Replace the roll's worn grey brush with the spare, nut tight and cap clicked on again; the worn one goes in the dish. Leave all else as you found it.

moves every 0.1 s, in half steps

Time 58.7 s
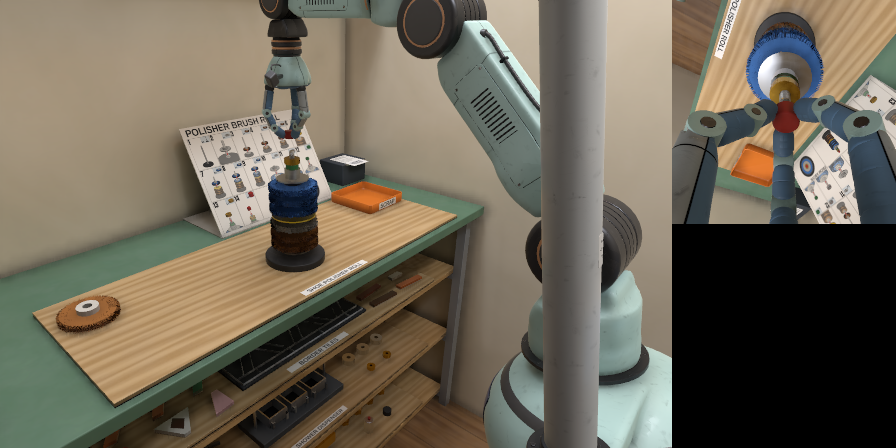C524 R477554500500600500429500570015t500486647i515509647m486508646e539502442

R486500423500524500500
R483504403500532500500
R481518396500538500500t500517491i479487486m519490488
R482534399498542500500t500519489i476485484m522489486
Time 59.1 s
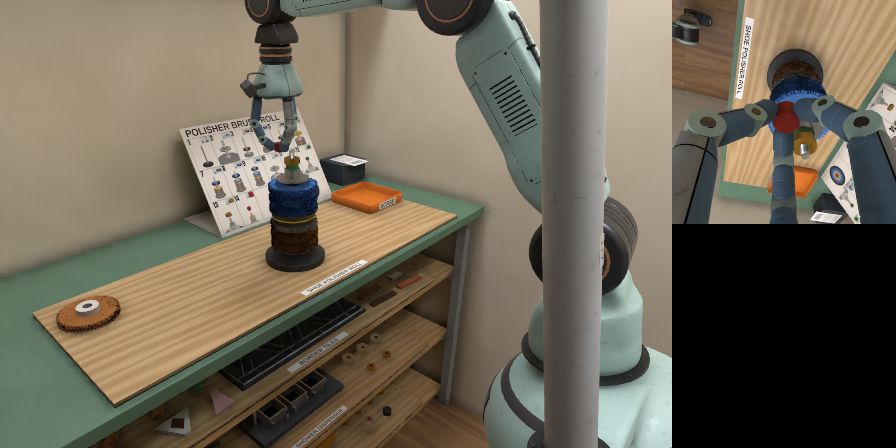C524 R473557480500600501449499586015t500486647i515509647m486508646e544494431

R485558413498546500500t500521488i474484482m524488484
R489580429500548500500t500522488i473484481m525487483
R492596450500544500500t500521488m525486483
R495604472498540500500
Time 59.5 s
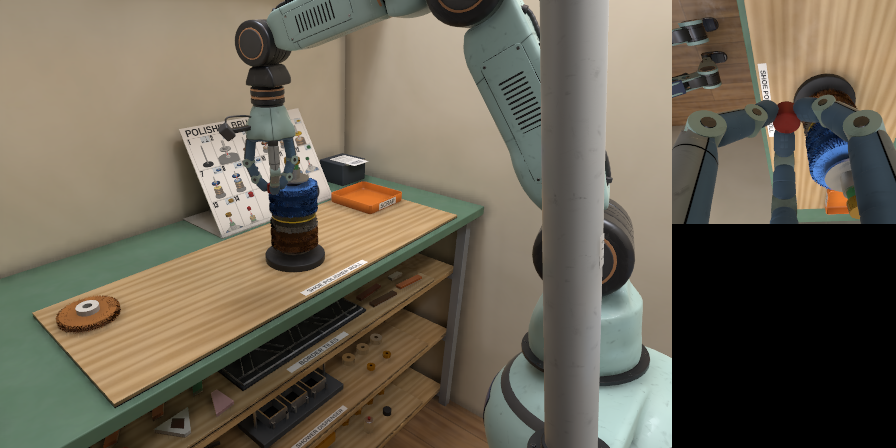C524 R471572467501600501477499597015t500486646i515509647m487508646e545491426

R497610488499538502500
R499612496500536502500
R502610500500536500500
R502610500500534500500
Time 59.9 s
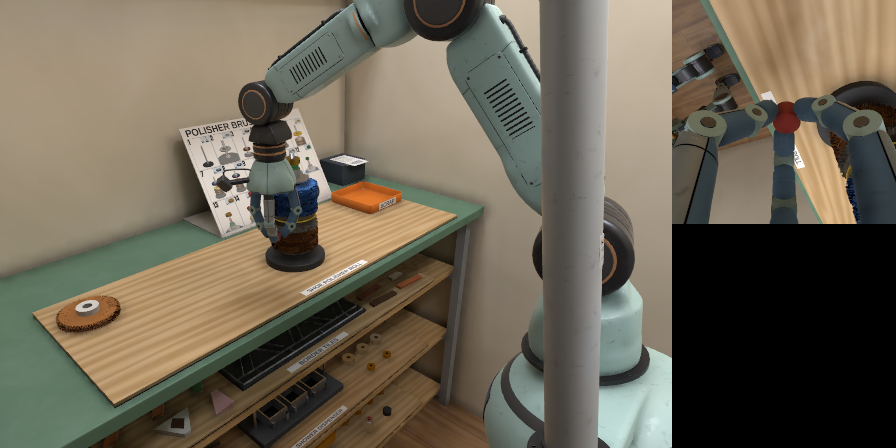C524 R471597465501600500505500600015t500486646i515509647m486508646e539496429

R500610500500534502500
R500606500500532502500
R502588500500522502500
R502568500500510502500
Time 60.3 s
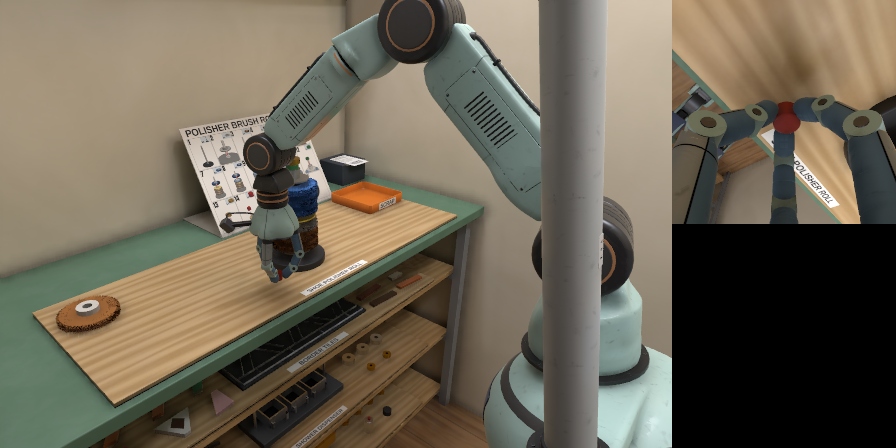C524 R471619465500600500527500596015t500487646i515508647m486508646e531503433

R500546500500504500500
R500530500t500515492i478488487m519490489
R500516500i479489487m518491489
hold
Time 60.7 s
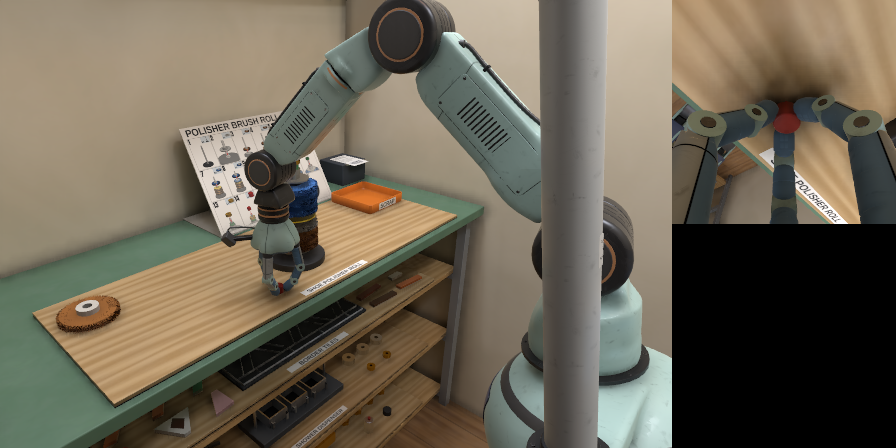C524 R471627465500600500529500596015t500486646i515509647m486508646e528506435

Rm519491489
hold
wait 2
Rt500507497i489494495m510495495
Rt500499500i499500500m501500500
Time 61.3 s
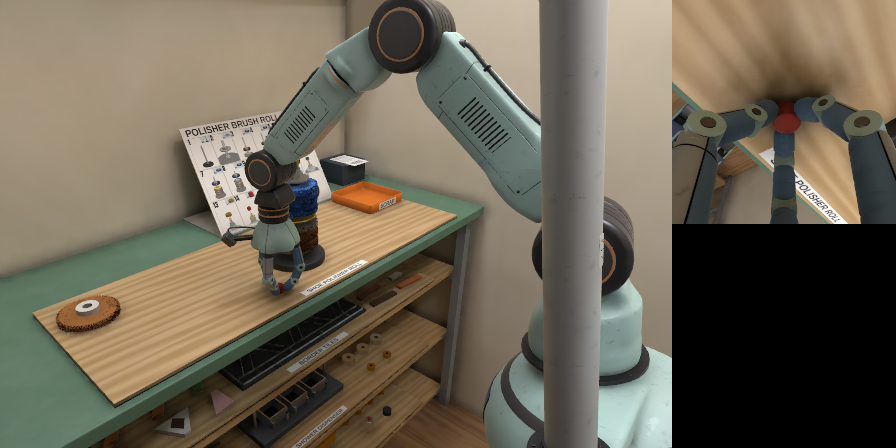C524 R471626465500600500528500596016t500486647i515509647m486508646e528506435

Rt500498500i502501500m498501500
Rt500496500i503502500m497502500
Rt500489499i508504499m491505499
Rt500487500i510505499m489506500
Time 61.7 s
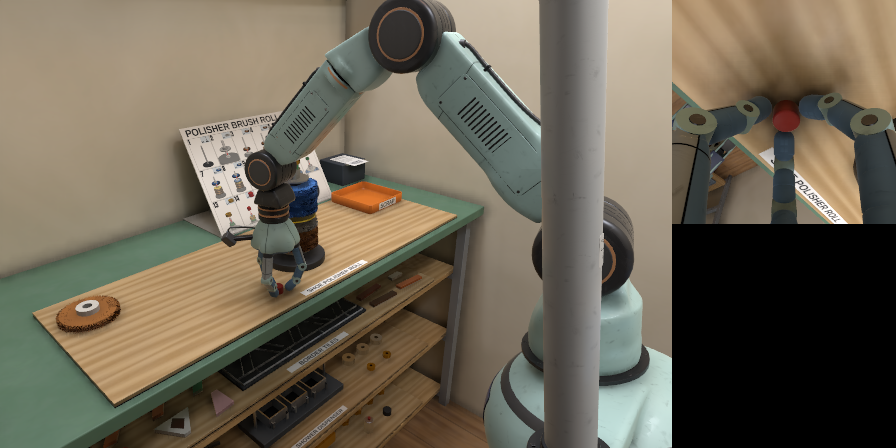C524 R471626465500600500528500596030t500477646i521512647m480512646e528506435

Rt500491500i506503500m493504501
hold
hold
hold
R500488500
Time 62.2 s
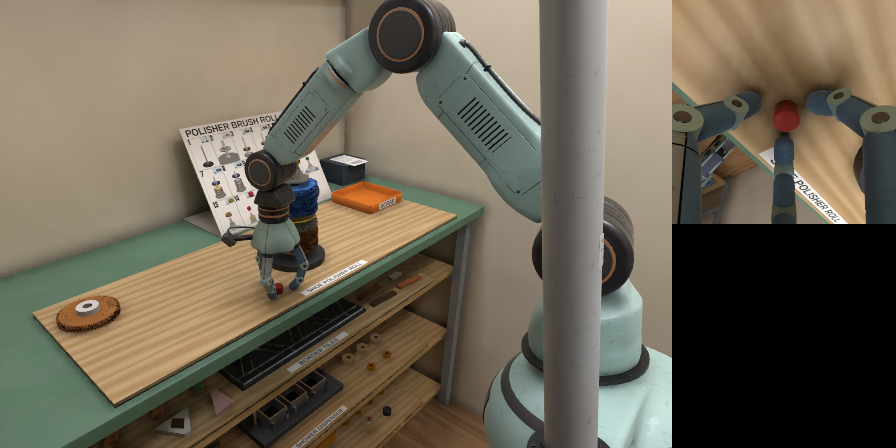C524 R471626465500600500528500596042t500471647i525515647m475515647e528506435

R500470500
R500444500500508500500
R500420500500520500500
R500402500500532500500
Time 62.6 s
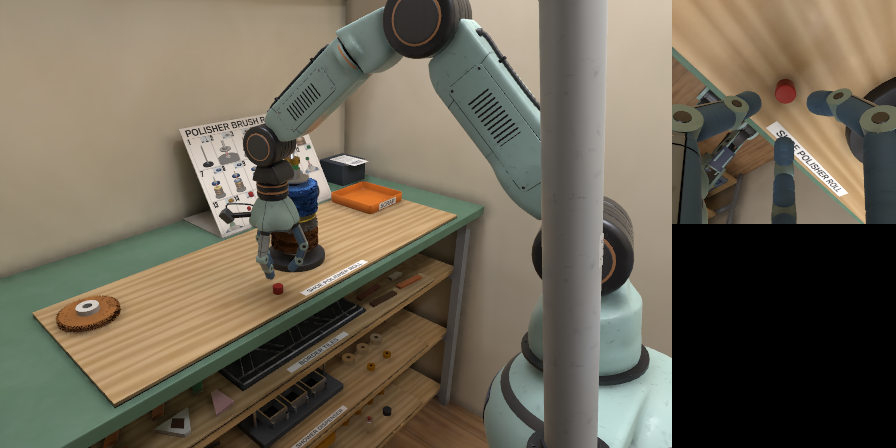C524 R471612465500600500538500593042t500471647i525515647m475515647e533501432

R500398500500542500500
R498396500500550500500
R498398500500550498500
R499396502500550498500
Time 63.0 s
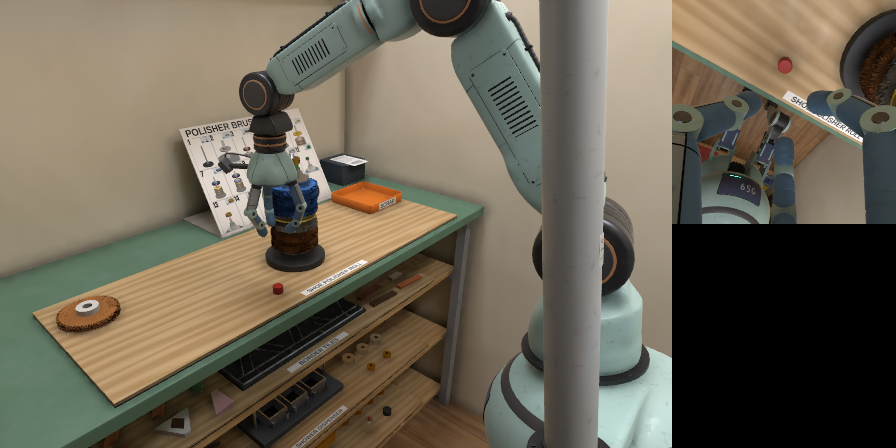C524 R471590465500600500568500573042t500471647i525515647m475515647e541494428

R501396504500550500500
R503400512500552500500
R504402524500558498500
R506412542500562498500
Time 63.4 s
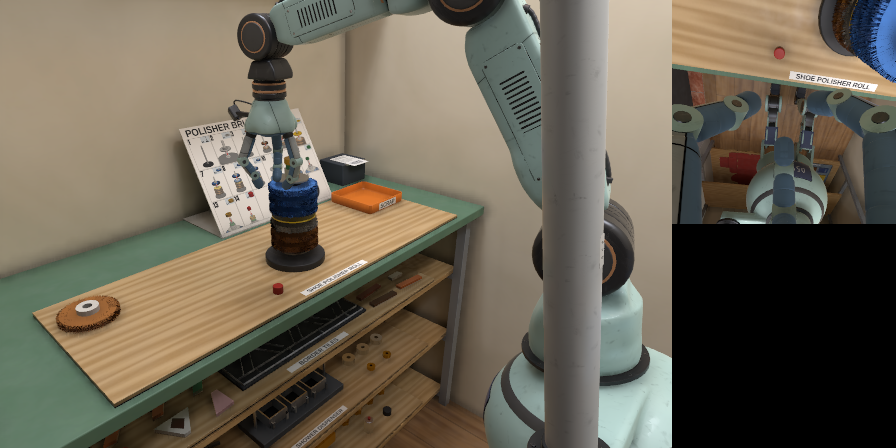C524 R472570468500600500590500544042t500471647i525515647m475515647e545491426

R508424560500566500500
R512440577500566500500
R516458591500562498500
R518476601501558498500
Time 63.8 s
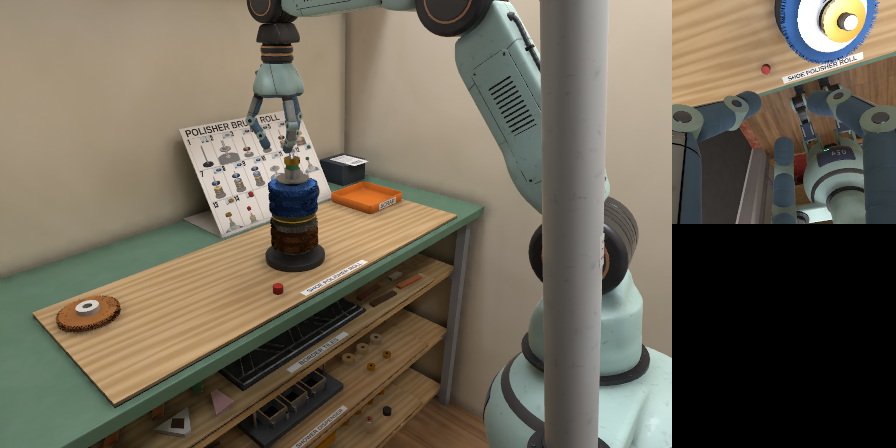C524 R474555486500600500600500492042t500471647i525515647m475515647e544494432

R518490601502552500500
R515498587500542500500
R511500563500530500500
R507502537502518500500
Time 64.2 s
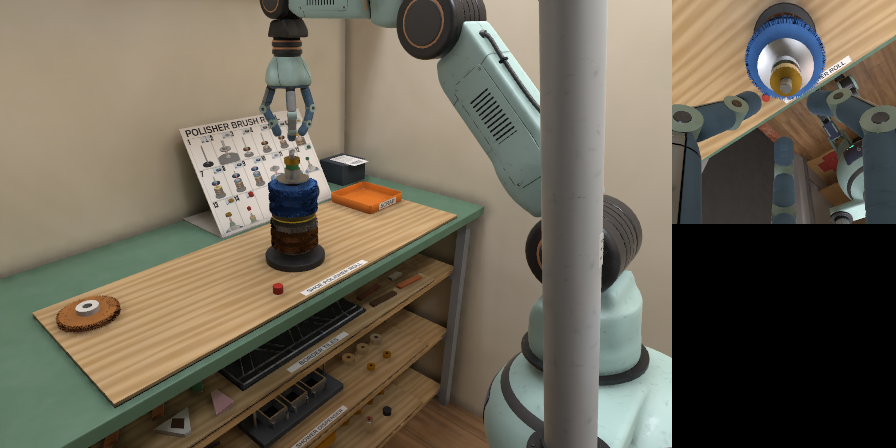C524 R477555502500600499594500465042t500471647i525515647m475515647e539502443

R504500516
hold
hold
R498500500500500500500
hold
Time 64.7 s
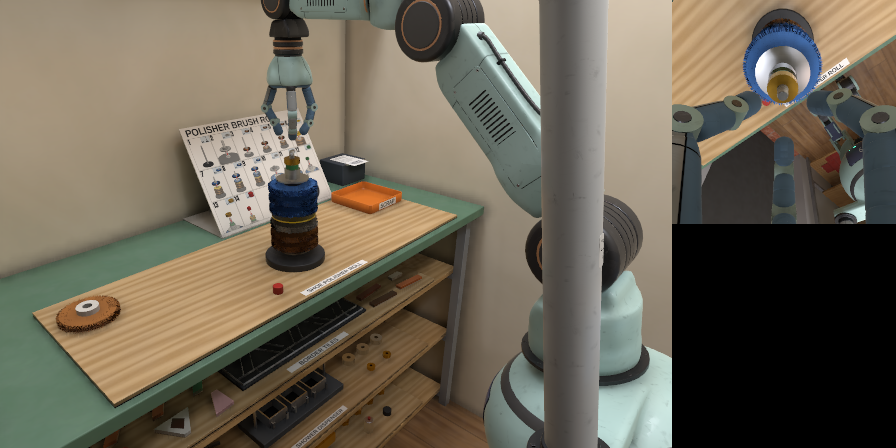C524 R477555504500600500593500463042t500471647i525515647m475515647e539503444

hold
R500518498
R500538498
R500554498
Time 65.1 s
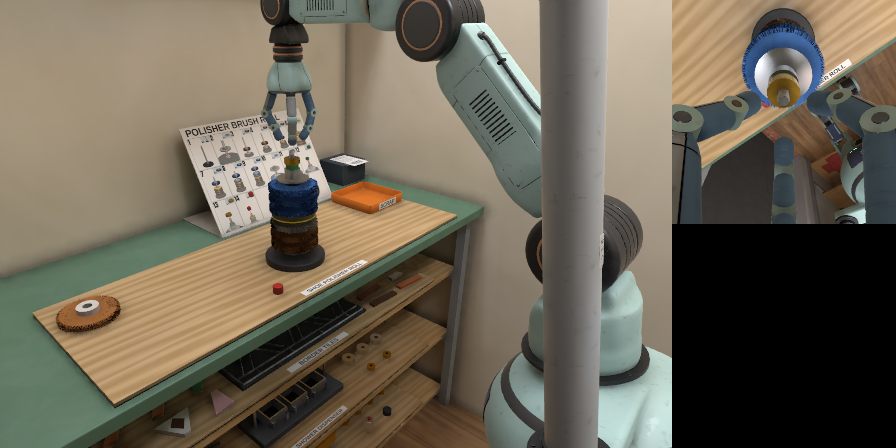C524 R477559503500600500593500463042t500471647i525515647m475515647e539503443

R500558500
R500550500
R500534500
R500516500
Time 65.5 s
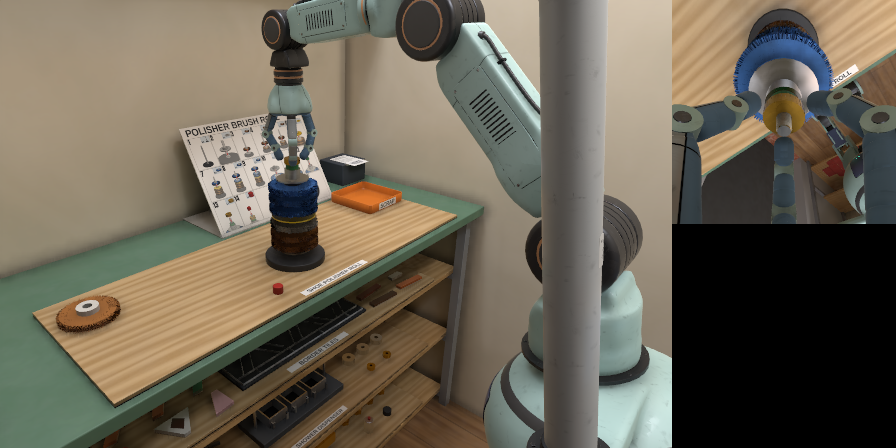C524 R477569503500600500593500463042t500471647i525515647m475515647e539503443

hold
hold
Rt500505500i495497500m505497500
hold
Rt500505500i495497500m505497500
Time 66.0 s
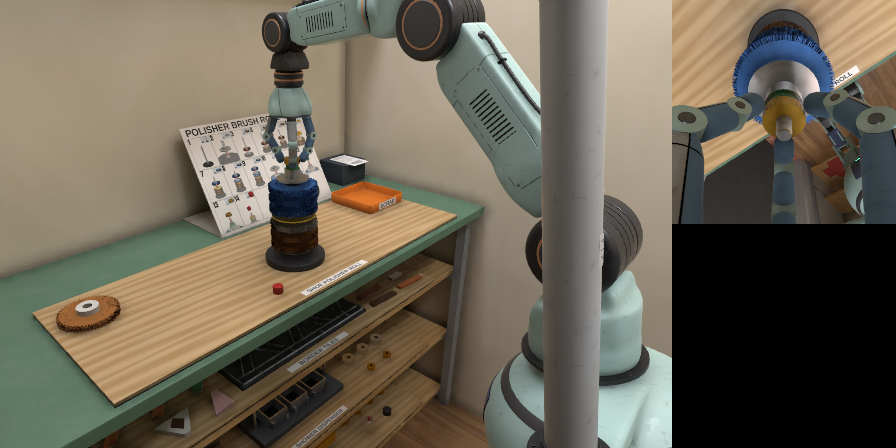C524 R477569503500600500593500463037t500474647i523513647m477513647e539503443

Rt500505500i495497500m506497500
Rt500501500i494497500m505497500
Rt500504498i494497497m505497497
Rt500512495i485491492m515491492
Rt500520490i477486485m523487485
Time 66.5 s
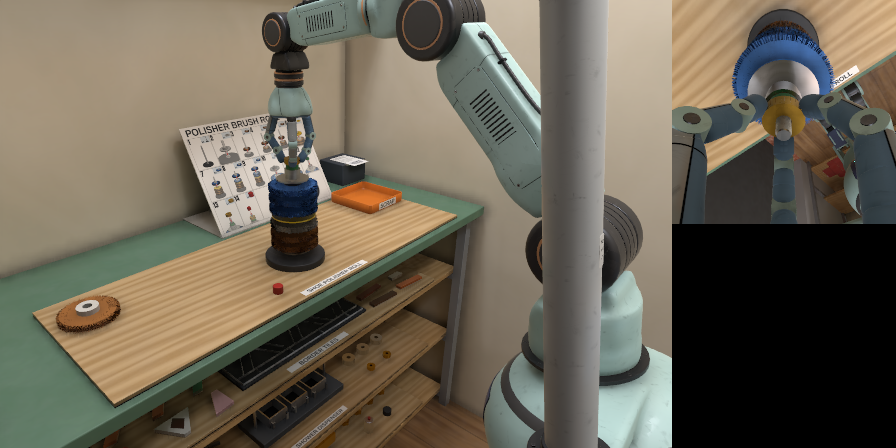C524 R477569503500600500593500463028t500477647i519511647m481511647e539503443

Rt500521490i474485484m526485484
hold
Ri475485484m524486485
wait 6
R500498500500482500500
R500498500500464500500
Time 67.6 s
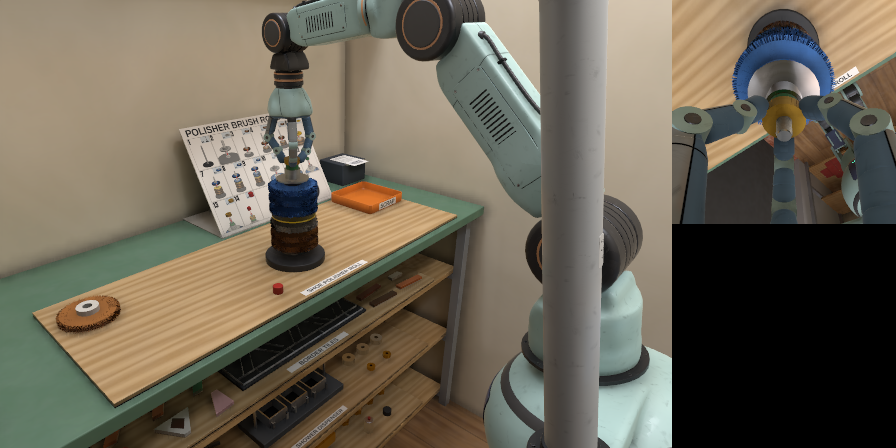C524 R477570503500600500595500468026t500478646i518512647m482510646e539503443

R500498500500456500500t500517492i479485486m522488487
R500496500500454500500t500519491i478482485m525489486
R500496500500456500500t500520490i479480484m527491484
R500498500500458500500i480478484
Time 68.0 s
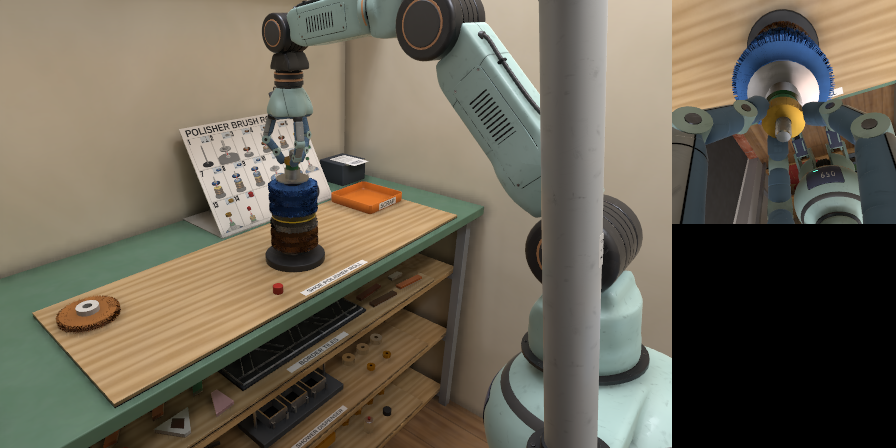C524 R477570504500600500600500500026t500479646i514516646m479505646e539503443

R500496498500474500500i482475485m530495485
R500496498500490500500i484473485m530497485
hold
Ri484472484m531498485
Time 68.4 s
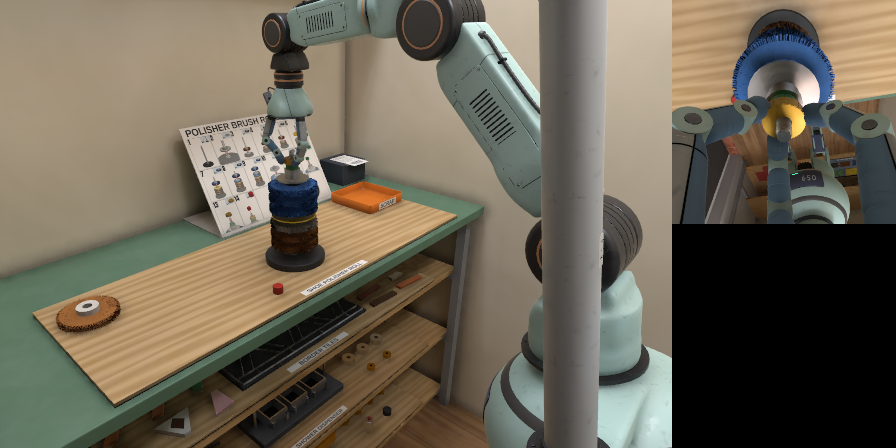C524 R477570503500600500599500511026t500479646i514516646m480505646e539503443

hold
Ri484471483m531499485
R500496500500490500500t499526485i476467475m537494477
R498498500500478500500t499528484i473467472m538492475
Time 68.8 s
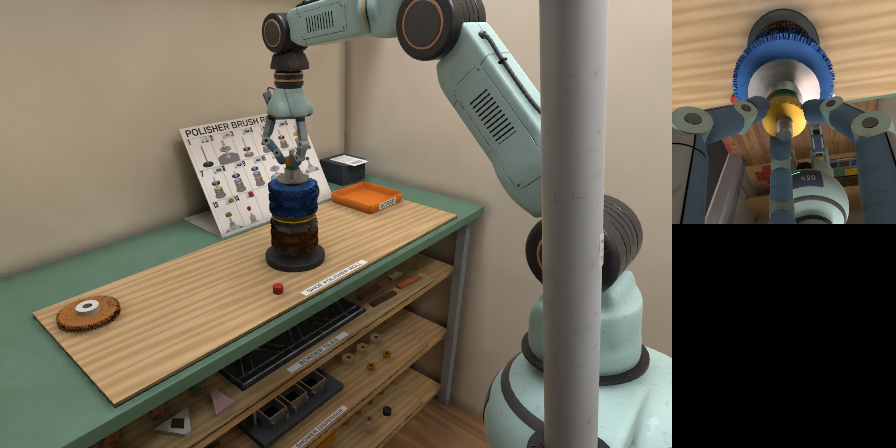C524 R477570503500600500599500514026t500479646i517514646m482508646e539503443

R499498502500468500500i471468472
R499496502500464500500
R499498504500472500500i466473472m531486477
Ri463477472m526484480
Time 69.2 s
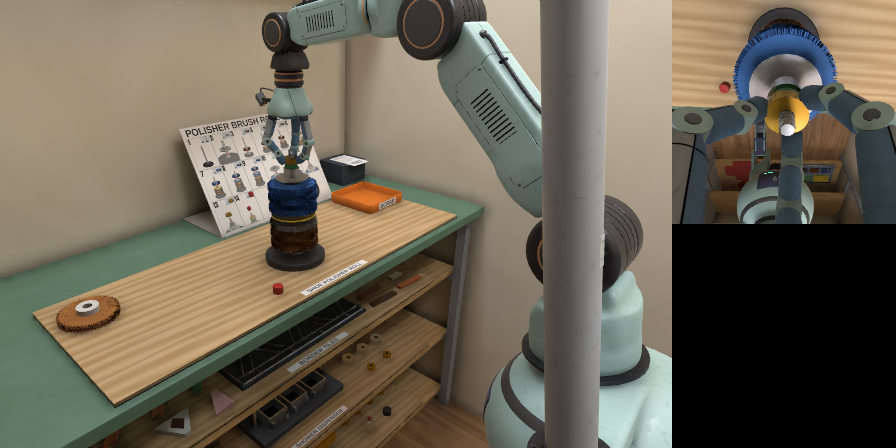C524 R477569503500600500594500535026t500479646i526506647m492514644e539502443

Ri460479472m523482482
hold
Ri460480471m522482481
Rt500516493i476487488m514489491
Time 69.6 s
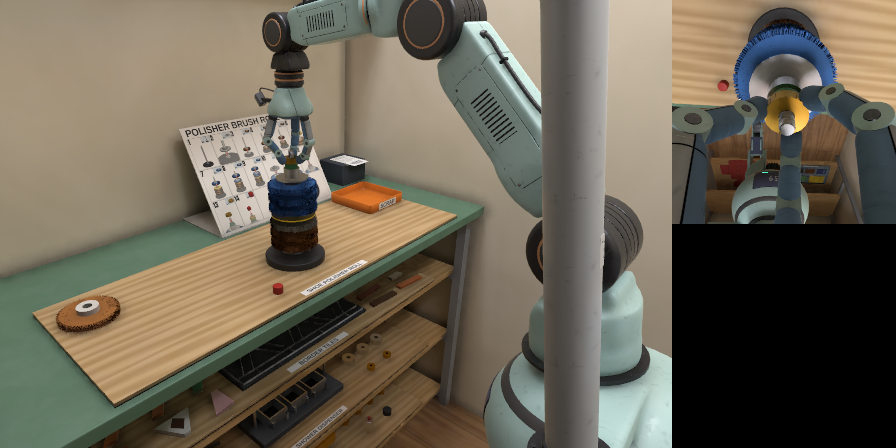C524 R477569503500600500593500536026t500479646i525507647m490513645e539502443

Rt500502499i498498499m502499499
Rt500498500i502500500m500501500
R497500505t500496500i504500500m499502499
Rt500494500i505503500m495503499
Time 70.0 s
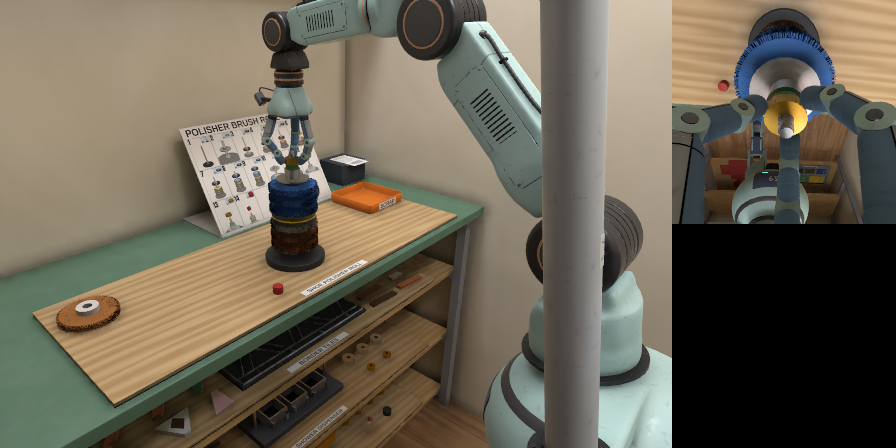C524 R477569503500600500593500536033t500476646i526508647m484515647e539502443

Rt500494500i501504500m492501499
Rt500497500i498505499m491500499
Rm494499500
Ri498502500m497499501
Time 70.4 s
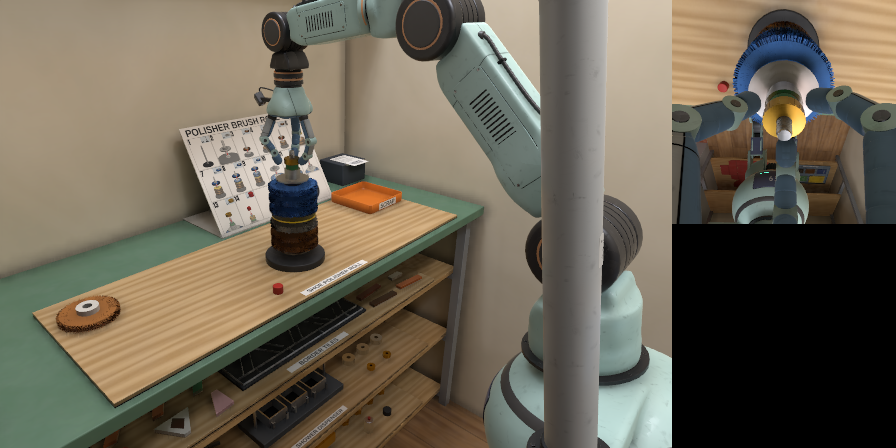C524 R477569504500600500593500536042t500471646i527513647m477516645e539503443

Ri499501500
Rm500499501
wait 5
R500502498
hold
R500500500
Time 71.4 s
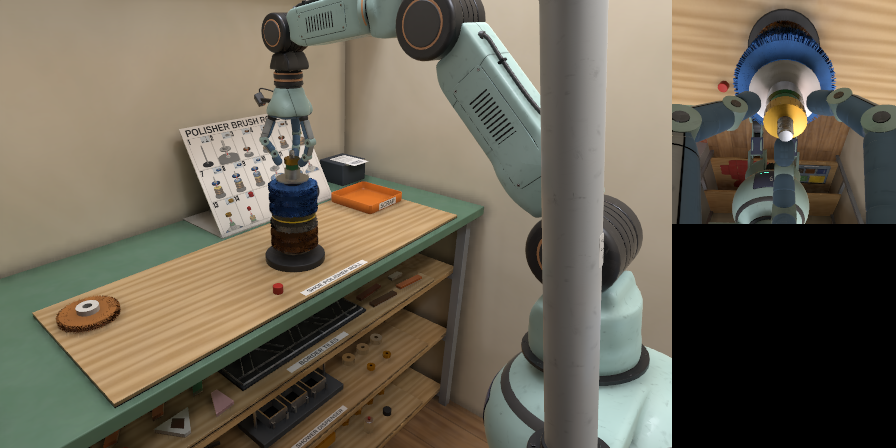C524 R477569503500600500593500536042t500471646i525514647m475515647e539503443

hold
Rt500504500i496498500m504498500
Ri495498500m504497500
Rt500504500m504497500
Rt500504501i495498500m504497500
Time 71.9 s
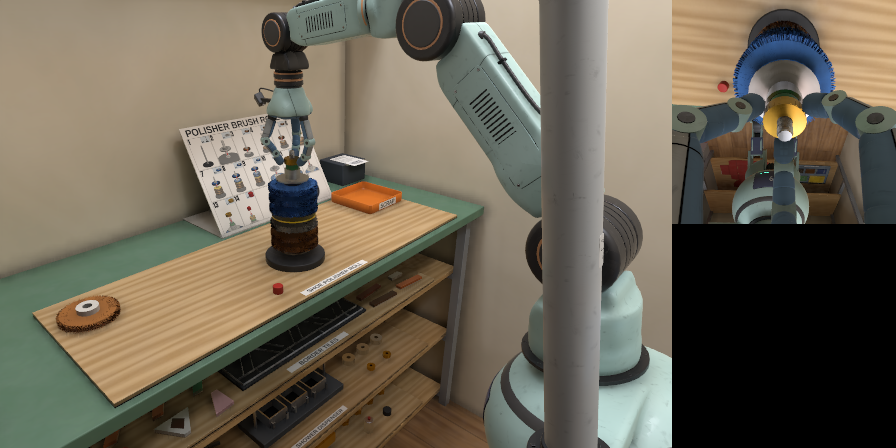C524 R477569503500600500593500536033t500475646i521512647m479512647e539503443

Rt500504501i496498500m505498500
Rt500505500i499500500m501500500
Rt500505498i493496497m507496497
Rt500510495i486492493m514492493
Rt500514493i480488489m520488489
Rt500514493
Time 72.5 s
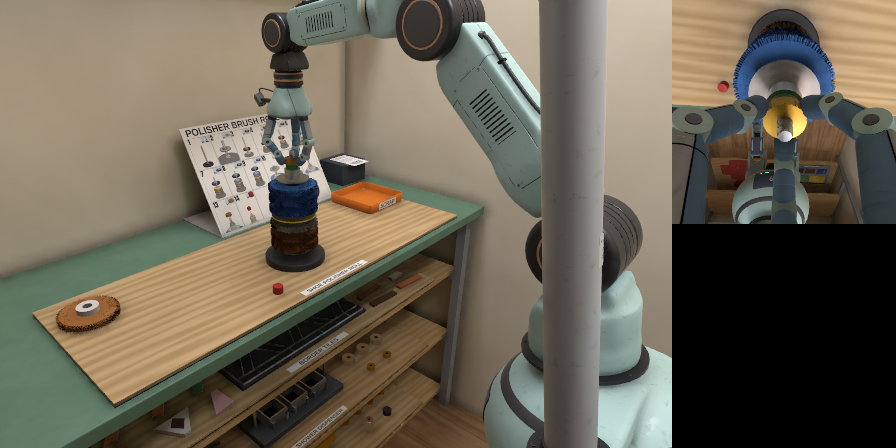C524 R477570503500600500593500536027t500478646i519511646m481511646e539503443

hold
hold
R500498500500456500500
R500498500500412500500
R500498500498392500500
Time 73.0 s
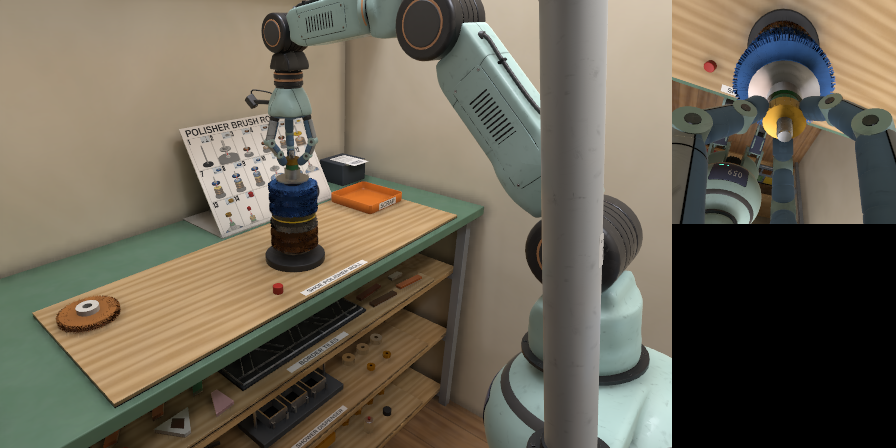C524 R477570503500600500570500571027t500478646i518512646m481510646e539503443

R500498500498386500500
R500498500500382500500
R500498498500382500500
R500498498500382500500i483487491m520491490
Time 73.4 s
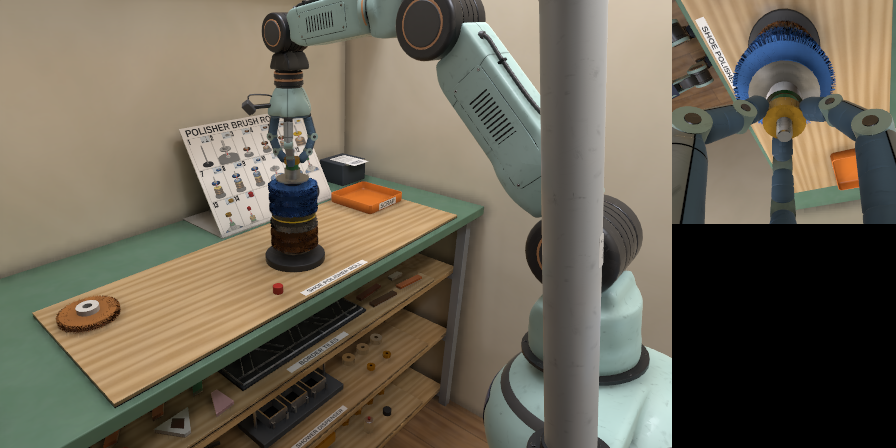C524 R477570503500600500490500600027t500478646i518512646m481510646e539503443

R500498498498380500500
R500498498498382500500
R500500498500380500500
R500498498500382500500
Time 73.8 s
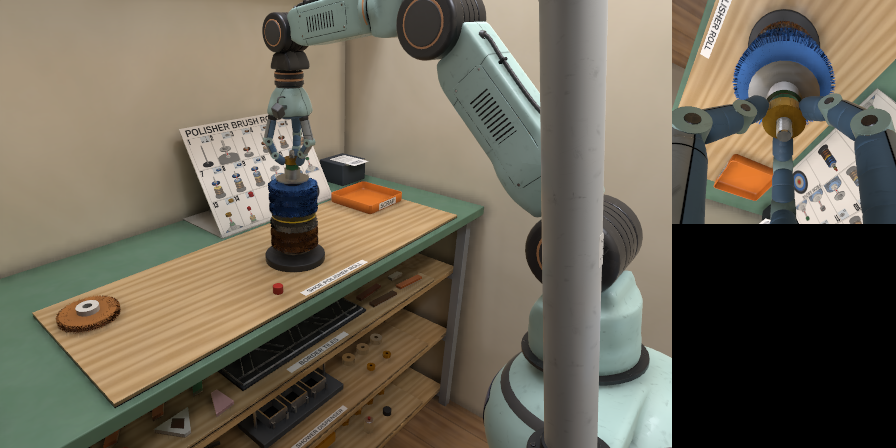C524 R477569503499600500423499564027t500478646i518512646m481510646e539502443

R500498498500382498500
R500500498500382498500
R500500498500382500500
R500498498498382500500i484487490m520492489
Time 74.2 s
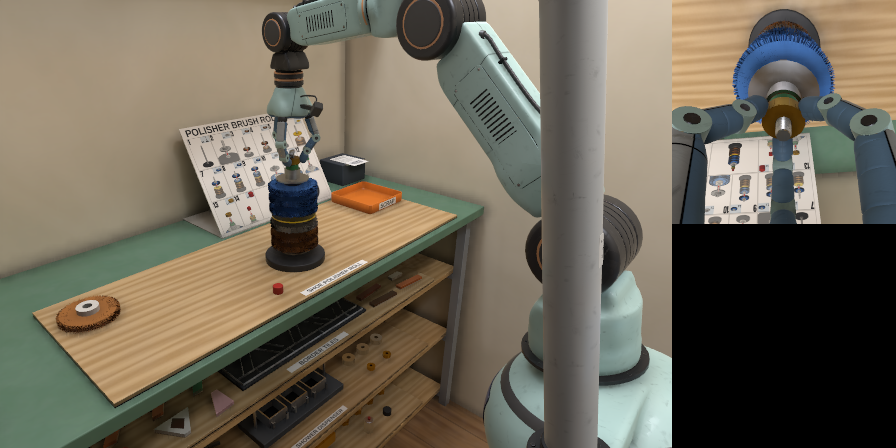C524 R477569503500600500405500470027t500478646i518511646m481510646e539502443

R500498498498380499500
R500500498500380498500
R501498498500382500500
R502498500500382500500
